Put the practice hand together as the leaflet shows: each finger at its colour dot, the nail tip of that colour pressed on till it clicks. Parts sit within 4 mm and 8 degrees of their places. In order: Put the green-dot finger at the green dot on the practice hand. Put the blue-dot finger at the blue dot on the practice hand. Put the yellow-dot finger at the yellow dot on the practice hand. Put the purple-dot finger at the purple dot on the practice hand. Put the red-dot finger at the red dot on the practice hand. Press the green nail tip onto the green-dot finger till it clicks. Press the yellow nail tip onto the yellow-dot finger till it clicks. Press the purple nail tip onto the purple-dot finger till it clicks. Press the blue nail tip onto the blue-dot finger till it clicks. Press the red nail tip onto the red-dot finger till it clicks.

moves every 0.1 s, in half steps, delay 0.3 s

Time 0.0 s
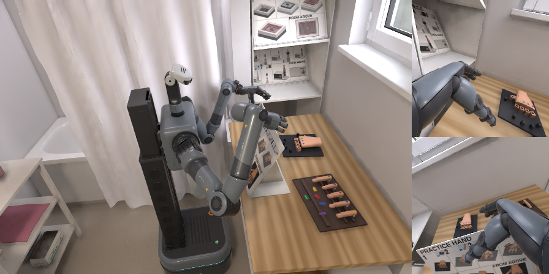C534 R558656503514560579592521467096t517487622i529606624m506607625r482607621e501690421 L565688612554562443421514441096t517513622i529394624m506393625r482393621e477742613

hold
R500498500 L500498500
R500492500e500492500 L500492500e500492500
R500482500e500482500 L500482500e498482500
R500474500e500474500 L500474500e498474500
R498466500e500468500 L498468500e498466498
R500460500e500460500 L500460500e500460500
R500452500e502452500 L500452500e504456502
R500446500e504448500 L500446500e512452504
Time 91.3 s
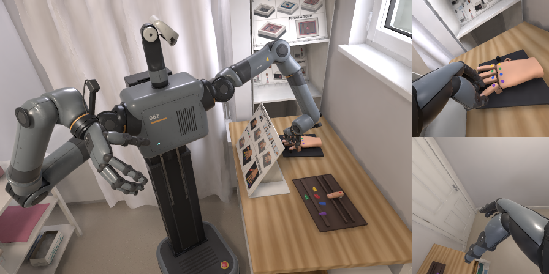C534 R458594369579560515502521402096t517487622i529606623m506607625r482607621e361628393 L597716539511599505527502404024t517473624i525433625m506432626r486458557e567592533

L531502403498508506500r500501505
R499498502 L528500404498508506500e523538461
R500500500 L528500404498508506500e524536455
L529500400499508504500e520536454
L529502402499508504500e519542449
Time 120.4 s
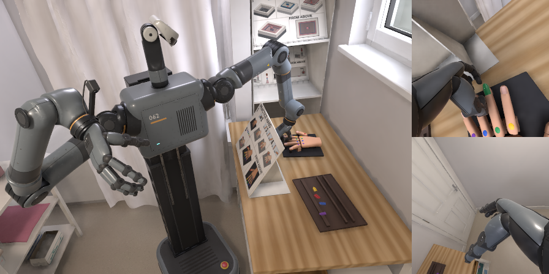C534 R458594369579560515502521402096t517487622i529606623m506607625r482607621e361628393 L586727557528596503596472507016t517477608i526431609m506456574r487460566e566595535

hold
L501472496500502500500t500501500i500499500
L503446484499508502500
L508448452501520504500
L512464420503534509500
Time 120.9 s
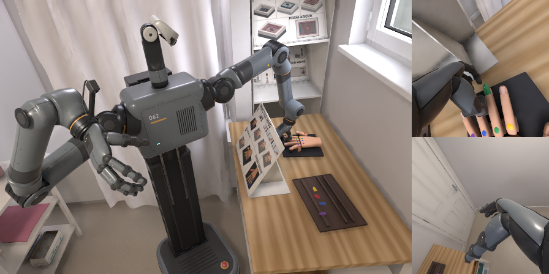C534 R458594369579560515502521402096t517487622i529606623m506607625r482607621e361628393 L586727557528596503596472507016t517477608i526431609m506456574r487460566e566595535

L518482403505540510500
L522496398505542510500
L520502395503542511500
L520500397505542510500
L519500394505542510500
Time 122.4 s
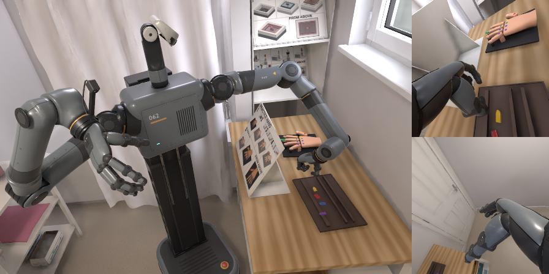C534 R458594369579560515502521402096t517487622i529606623m506607625r482607621e361628393 L598720483501600497555497416018t517477608i526430609m506456574r487460566e576613517

hold
hold
hold
L498500499
hold
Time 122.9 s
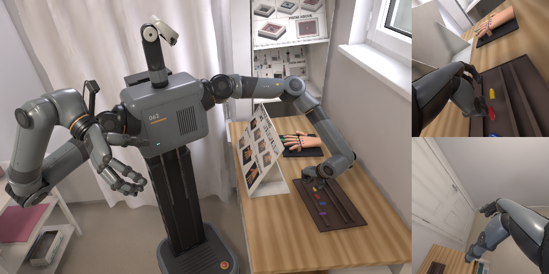C534 R458594369579560515502521402096t517487622i529606623m506607625r482607621e361628393 L600728474499600500543500410018t517477608i526430609m506456574r487460566e577623505

hold
hold
L513520504500502500500
L525540506
L520542504
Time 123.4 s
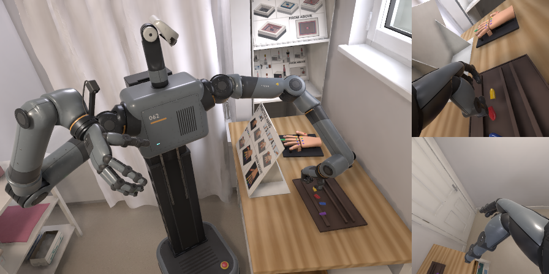C534 R458594369579560515502521402096t517487622i529606623m506607625r482607621e361628393 L599728474500600500543500410018t517477608i526430609m506456574r487460566e577623506

L508532503
L502518501
hold
hold
hold
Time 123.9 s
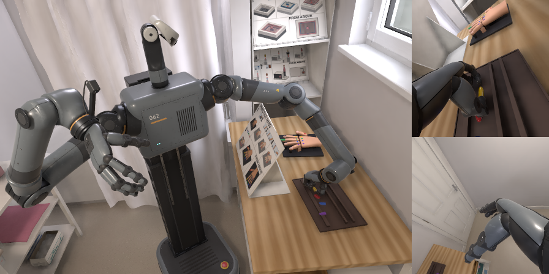C534 R459594369579560515502521402096t517487622i529606623m506607625r482607621e361628393 L603736475499600500542501409018t517477607i526430609m506456574r487460566e576630502

hold
L500500500t500495500i499505500
L500498500
hold
Lt500498500i499505500
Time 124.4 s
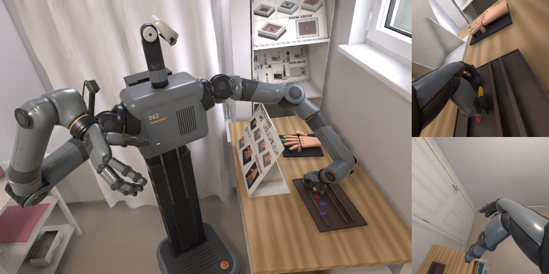C534 R458594369579560515502521402096t517487622i529606623m506607625r482607621e361628393 L603736475500600500542500409018t517477607i526430609m506456574r487460566e576630502

L500498500t500503500i500501500
Lt501501499i500502499m500500499r500500499
Lt501498498i500502498m500500497r500500497
L500498500t501495499i500504499
Lt500497499m500500497r500500497
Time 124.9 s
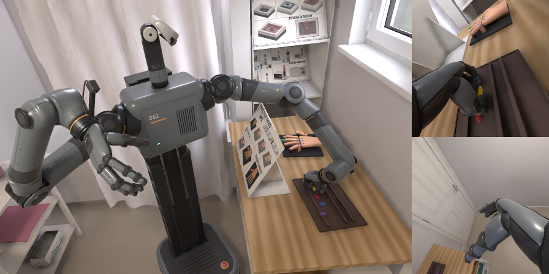C534 R458594369579560515502521402096t517487622i529606623m506607625r482607621e361628393 L603736475500600500542500409012t517475608i525436609m506456574r487460566e576630502

Lt500498500m500500497r500500497
Lm500500497
Lm500500497r500499498
Lr500499498
hold
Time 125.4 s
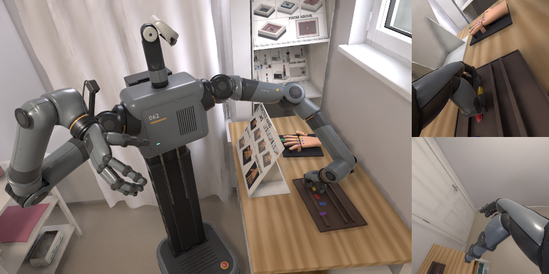C534 R458594369579560515502521402096t517487622i529606623m506607625r482607621e361628393 L603736475500600500542500409010t517473608i525437609m506456570r487460562e577629502

L500498500
L500490500
L500476500
L497452508498496499500
L497432522499492497500
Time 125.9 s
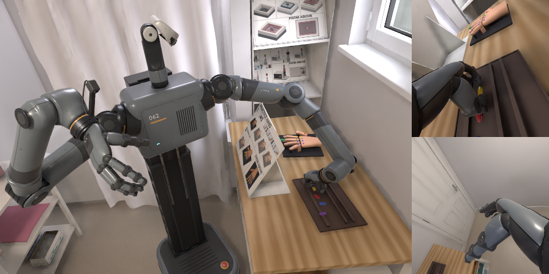C534 R458594369579560515502521402096t517487622i529606623m506607625r482607621e361628393 L603735475500600500542500409010t517473608i525437609m506456567r487459560e577629502

L492432548497484497500
L488444572495476496500t500497498m500500499r500499499
L486468592496472494500i500504498m500499498
L485490601496470494500r500499498
L484498604496470494500m500499498
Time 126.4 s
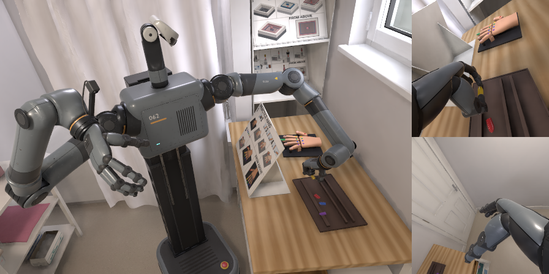C534 R458594369579559515502521402096t517487622i529606623m506607625r482607621e361628393 L602721482502600498550497413010t517473608i525437609m506456567r487459559e577618512

L484500604494470494500m500500498
L482500604494468494500r500500499
L482498604496468494500
L484498604496470494500
L485500602494470492500
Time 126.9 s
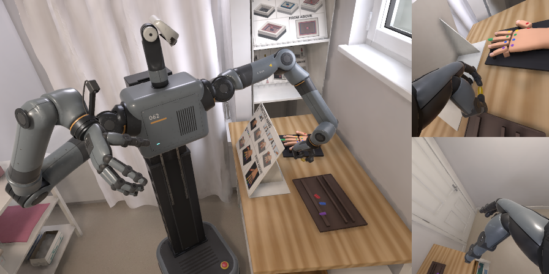C534 R458594369579560515502521402096t517487622i529606623m506607625r482607621e361628393 L598719509510599495572489431010t517473608i525437609m506455564r486458557e572602527

L485500602494470492500
L484500604496470492500
L482498604496470492500
L482498604494470494500t501496499i500504499
L483502602494470494500i500503500
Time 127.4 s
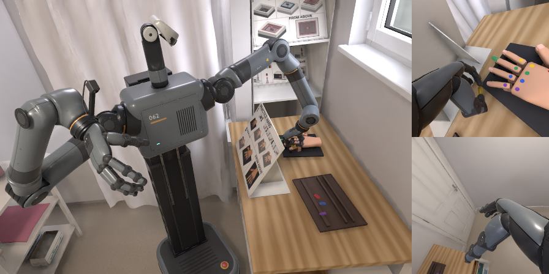C534 R458594369579560515502521402096t517487622i529606623m506607625r482607621e361628393 L594719537518598494588481456010t517472607i525437609m506455564r486458557e566591533

L484506598496472492500t500497502i500502502m500501511r500502510
L485514582498476493500t500498502i500503502
L489520558498482493500t499497501i499504501
L496516530499490496500t499496500i499505500
Lt500495500i500505500
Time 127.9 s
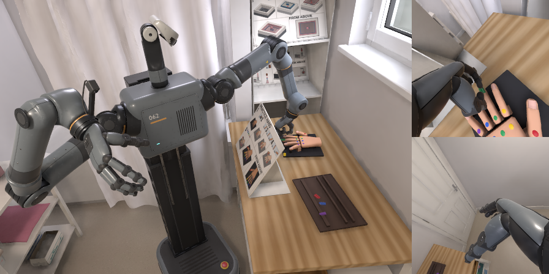C534 R458594369579560515502521402096t517487622i529606623m506607625r482607621e361628393 L589719565525597496595474482001t518468607i525443608m506457570r487459562e565590535

Lt500496500
Lt500496500
Lt500496500
Lt500500499i500501499
Lt501498498i500504498m500500499r500500499
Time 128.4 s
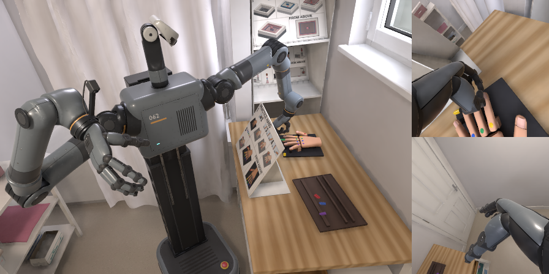C534 R458594369579560515502521402096t517487622i529606623m506607625r482607621e361628393 L589722570528596497595472489000t517462608i524449609m506456575r487460567e565594536

Lt501496497i500505497m500500497r500500497
L499496497
L497484491501502503500t500500499i500498499m500500499r500500499
L498472476501504504500t500509501i501487500m500500501r500500501
L494476447501506509500t500514501i501482500m500500503r500500503
L491490419501510515500t500515501i501483501
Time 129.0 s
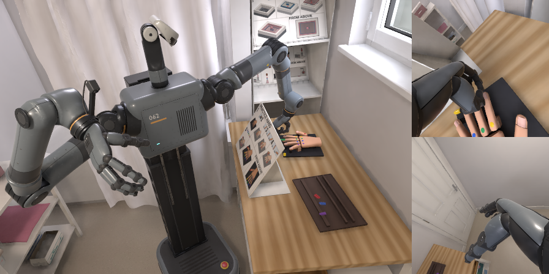C534 R458594369579560515502521402096t517487622i529606623m506607625r482607621e361628393 L588721570528596498595472488000t517461607i524450609m506456572r487460564e565593536

L491500406502512518500
L492502404502512518500
L491502406502512518500
L491502408503512516500
L491510415503512516500
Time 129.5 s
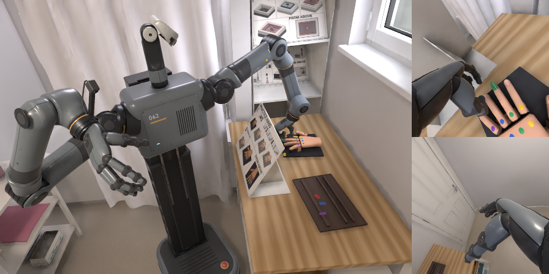C534 R458594369579560515502521402096t517487622i529606623m506607625r482607621e361628393 L586718552517599497596483480017t517477608i526430609m506456575r487460567e564589535

L491518425502510513500
L494526441503508511500
L496528456501506509500
L497518478501504504500
L498506493
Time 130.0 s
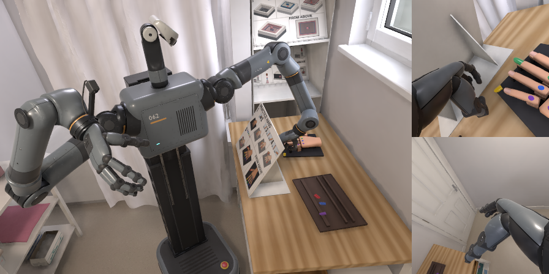C534 R458594369579560515502521402096t517487622i529606623m506607625r482607621e361628393 L583720529503600499595497469018t517477608i526430609m506456575r487460567e567594533

hold
hold
hold
hold
L500508513500492500500t500497500i500503500
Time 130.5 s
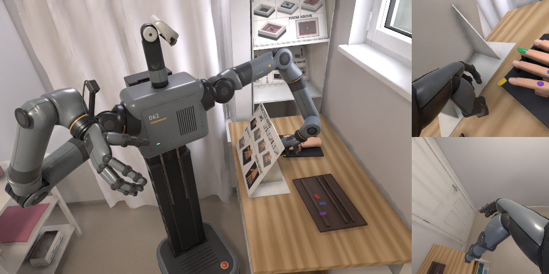C534 R458594369579560515502521402096t517487622i529606623m506607625r482607621e361628393 L583724525500600500594500466018t517477608i526430609m506456575r487460567e569600532

L498516525500486500500t500499500i500501500
L498518531500486500500t501496499i500503499m500500498r500500498
L500518532500484500500t500497500i500503500m500499500r500501500
L499518529500484500500t500499499i500502499m500500499r500500499
L499518527500484500500t500501500i500501500m500500501r500500501
L497518527500486500500t500501500i500501500e503512497
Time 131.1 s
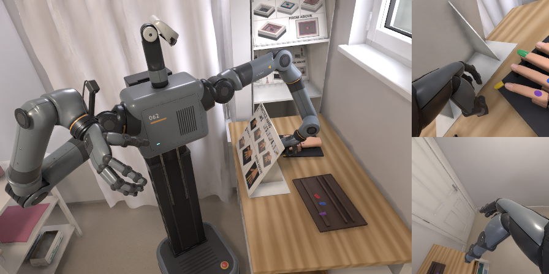C534 R458594369579560515502521402096t517487622i529606623m506607625r482607621e361628393 L582726529500600500597500474015t517476608i526432609m506456575r487460567e569602532

L497516527501488498500t500498500i500503500m500500499r500500499
L500510513499492497500t500500501i500500501m500500501r500500501
Lt500497499i500502499m500500499r500500499
L500498500500500500500t500499500i500499500m500500501r500500501
L500498500
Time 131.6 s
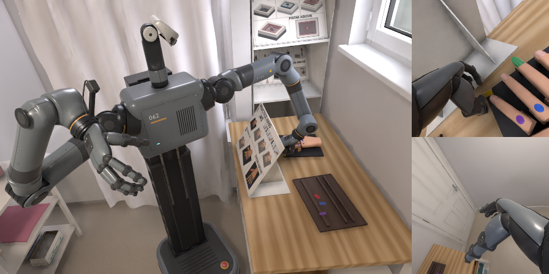C534 R458594369579560515502521402096t517487622i529606623m506607625r482607621e361628393 L582731536500600500599500488012t517474607i526435609m506456574r487460566e570606533

hold
hold
L501508503500502500500
L503516503500504500500
L501516503500504500500
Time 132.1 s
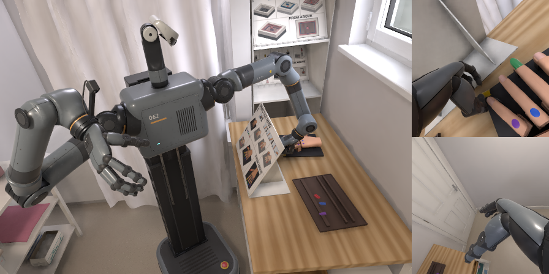C534 R458594369579560515502521402096t517487622i529606623m506607625r482607621e361628393 L582732537500600500599500489010t517472607i526435609m506456575r487460567e570606533

L499514502
L500512500
L500510500
hold
hold
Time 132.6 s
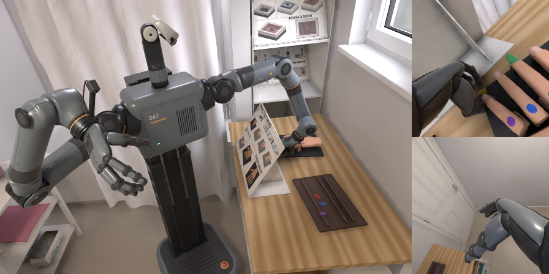C534 R458594369579560515502521402096t517487622i529606623m506607625r482607621e361628393 L583735538500600500599500487010t517472607i526435609m506456575r487460567e570609532

hold
L499502502t500501502
L500498500
Lt500501502
Lt500502502
hold
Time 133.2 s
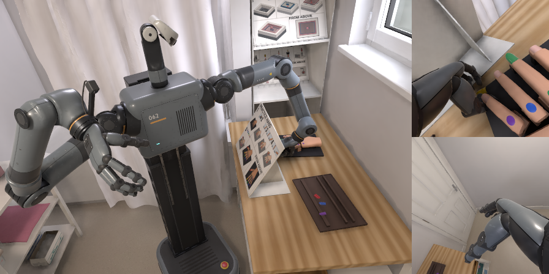C534 R458594369579560515502521402096t517487622i529606623m506607625r482607621e361628393 L583735538501600500599499487010t517472606i526435609m506456575r487460567e570609532

hold
Lt500496500i500504500
hold
Li500505500
Lt500498500i500505500
Li500505500
Lt500499500i500505500
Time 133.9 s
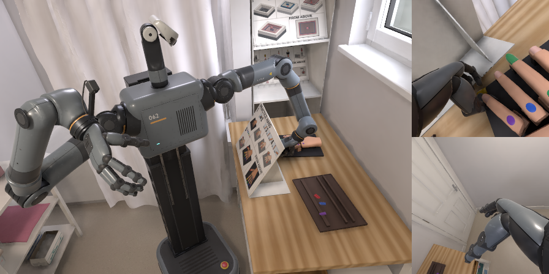C534 R458594369579560515502521402096t517487622i529606623m506607625r482607621e361628393 L583735538500600500599500487008t517471608i525437609m506456575r487460567e570609532

Lt500498500i500505500
Lt500500499i500501499m500500499r500500499
Lm500500497r500500497
L502502501
Lt500497500i500503499m500500497r500500497
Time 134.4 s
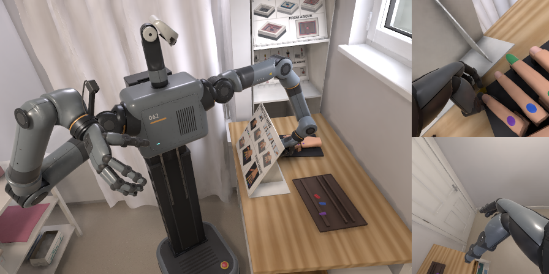C534 R458594369579560515502521402096t517487622i529606623m506607625r482607621e361628393 L583735538500600500599500487002t518468608i525444609m506456575r487460567e570609532

Lm500500498
Lt500498500m500500498
Lr500499499
hold
hold
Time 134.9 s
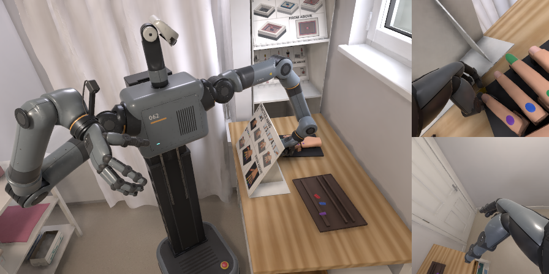C534 R458594369579560515502521402096t517487622i529606623m506607625r482607621e361628393 L583735538500600500599500487002t517468607i525443609m506456571r487460563e570609532

L503502497
L506502494
hold
hold
hold
hold
